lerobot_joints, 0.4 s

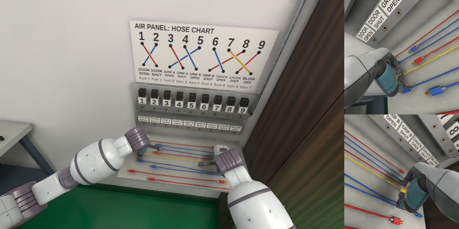R joints 59 31 -53 93 24 -66 30, 806 -112 28, 15 -12 -98, 95 29 11, 12, tips 24 36 133, 26 82 135, 8 54 93. L joints 40 30 -30 106 6 -101 52, 674 272 3, -14 13 -98, -87 -49 6, 0, tips 24 -44 133, 27 -72 135, 9 -54 88. Torso joints 538. Base. Camera 276 -102 708, 70 35 -63, 48 -88 4
{"right_j1.pos": 58.7, "right_j2.pos": 31.2, "right_j3.pos": -53.0, "right_j4.pos": 93.2, "right_j5.pos": 23.6, "right_j6.pos": -66.1, "right_j7.pos": 30.4, "right_grip.pos": 10, "right_thumb_x.pos": 23.9, "right_thumb_y.pos": 35.5, "right_thumb_z.pos": 132.9, "right_index_x.pos": 25.7, "right_index_y.pos": 81.8, "right_index_z.pos": 135.5, "right_middle_x.pos": 8.5, "right_middle_y.pos": 54.3, "right_middle_z.pos": 92.9, "left_j1.pos": 39.6, "left_j2.pos": 30.4, "left_j3.pos": -30.4, "left_j4.pos": 105.6, "left_j5.pos": 5.9, "left_j6.pos": -101.4, "left_j7.pos": 52.1, "left_grip.pos": 0, "left_thumb_x.pos": 23.9, "left_thumb_y.pos": -44.1, "left_thumb_z.pos": 132.6, "left_index_x.pos": 26.9, "left_index_y.pos": -72.2, "left_index_z.pos": 135.2, "left_middle_x.pos": 8.7, "left_middle_y.pos": -54.5, "left_middle_z.pos": 87.7, "t1.pos": 537.6, "forward.pos": 0.0, "left.pos": 0.0, "turn_left.pos": 0.0}

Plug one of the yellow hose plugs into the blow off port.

{"right_j1.pos": 58.5, "right_j2.pos": 31.5, "right_j3.pos": -53.0, "right_j4.pos": 93.8, "right_j5.pos": 23.8, "right_j6.pos": -65.9, "right_j7.pos": 30.1, "right_grip.pos": 10, "right_thumb_x.pos": 24.0, "right_thumb_y.pos": 35.6, "right_thumb_z.pos": 132.9, "right_index_x.pos": 25.4, "right_index_y.pos": 81.5, "right_index_z.pos": 135.3, "right_middle_x.pos": 8.4, "right_middle_y.pos": 54.3, "right_middle_z.pos": 92.6, "left_j1.pos": 39.5, "left_j2.pos": 31.5, "left_j3.pos": -29.3, "left_j4.pos": 107.2, "left_j5.pos": 6.9, "left_j6.pos": -102.5, "left_j7.pos": 51.4, "left_grip.pos": 0, "left_thumb_x.pos": 24.9, "left_thumb_y.pos": -48.2, "left_thumb_z.pos": 131.6, "left_index_x.pos": 27.9, "left_index_y.pos": -68.1, "left_index_z.pos": 133.3, "left_middle_x.pos": 8.7, "left_middle_y.pos": -54.5, "left_middle_z.pos": 82.7, "t1.pos": 537.9, "forward.pos": -0.1, "left.pos": 0.0, "turn_left.pos": 0.0}
